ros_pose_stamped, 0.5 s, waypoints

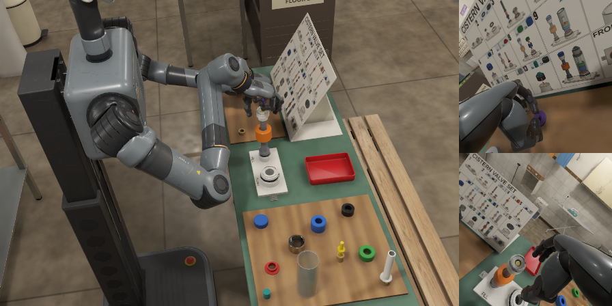R 475 62 252, 0 0 -100, 100 6 0, 63, tips 16 7 124, 27 86 125, 6 86 125, -13 40 67. L 532 393 18, 0 0 -100, -88 -48 0, 1, tips 17 -32 107, 25 -54 109, 6 -45 63, -13 -42 57. Base. Camera 282 -1166 1310, 4 71 -70, 99 -14 -8
right_pose: {position: {x: 0.4751, y: 0.0621, z: 0.2521}, orientation: {x: 0.685, y: 0.729, z: 0.002, w: 0.001}}
right_gripper: {position: 0.0627}
right_thumb: {thumb_x: 0.0164, thumb_y: 0.0070, thumb_z: 0.1238}
right_index: {index_x: 0.0271, index_y: 0.0861, index_z: 0.1250}
right_middle: {middle_x: 0.0056, middle_y: 0.0863, middle_z: 0.1247}
right_ring: {ring_x: -0.0131, ring_y: 0.0402, ring_z: 0.0667}
left_pose: {position: {x: 0.5320, y: 0.3930, z: 0.0183}, orientation: {x: 0.861, y: -0.508, z: 0.001, w: 0.001}}
left_gripper: {position: 0.0009}
left_thumb: {thumb_x: 0.0167, thumb_y: -0.0323, thumb_z: 0.1071}
left_index: {index_x: 0.0246, index_y: -0.0543, index_z: 0.1089}
left_middle: {middle_x: 0.0056, middle_y: -0.0450, middle_z: 0.0633}
left_ring: {ring_x: -0.0135, ring_y: -0.0419, ring_z: 0.0568}
base: {forward: 0.0000, left: 0.0000, turn_left: 0.000}

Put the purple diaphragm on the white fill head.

right_pose: {position: {x: 0.4533, y: -0.0322, z: 0.1802}, orientation: {x: 0.764, y: 0.645, z: 0.002, w: 0.000}}
right_gripper: {position: 0.0632}
right_thumb: {thumb_x: 0.0166, thumb_y: 0.0067, thumb_z: 0.1238}
right_index: {index_x: 0.0270, index_y: 0.0863, index_z: 0.1250}
right_middle: {middle_x: 0.0056, middle_y: 0.0869, middle_z: 0.1249}
right_ring: {ring_x: -0.0133, ring_y: 0.0407, ring_z: 0.0662}
left_pose: {position: {x: 0.5268, y: 0.3582, z: 0.1009}, orientation: {x: 0.820, y: -0.573, z: 0.001, w: 0.004}}
left_gripper: {position: 0.0000}
left_thumb: {thumb_x: 0.0185, thumb_y: -0.0378, thumb_z: 0.1049}
left_index: {index_x: 0.0247, index_y: -0.0488, index_z: 0.1059}
left_middle: {middle_x: 0.0056, middle_y: -0.0450, middle_z: 0.0632}
left_ring: {ring_x: -0.0132, ring_y: -0.0412, ring_z: 0.0571}
base: {forward: 0.0000, left: 0.0000, turn_left: -0.001}
